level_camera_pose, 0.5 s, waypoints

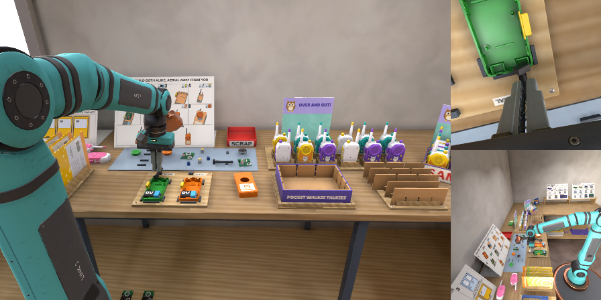R -235 475 859, -8 100 -3, -100 -8 4, 4. Base. Camera 523, -1 43 90, 100 2 0
R441619465492600497400492504004 B500500500

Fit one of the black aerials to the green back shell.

R444619467463593493407464509009
